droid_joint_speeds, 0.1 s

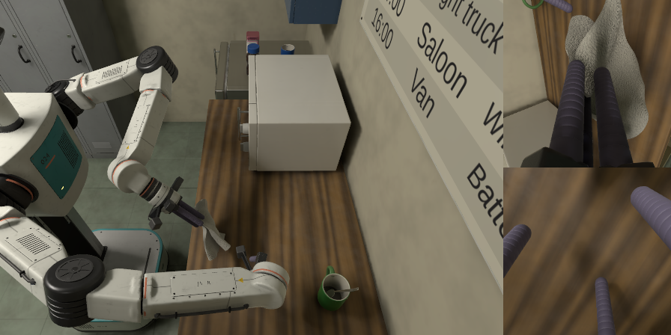R joints 103 37 58 52 105 105 -12, 715 -319 923, -21 39 -90, 29 90 32, 112. L joints 110 6 79 109 -98 -90 56, 575 -182 1034, 73 -21 -66, -69 -21 -69, 14. Torso joints 704. Camera 725 -676 1842, 1 66 -75, 100 -1 0

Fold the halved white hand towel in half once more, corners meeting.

[-0.02, 0.00, 0.00, 0.00, 0.00, -0.02, 0.00, 0.04, 0.05, 0.28, 0.26, -0.01, 0.17, 0.26, -0.26, 0.93, 0.011]
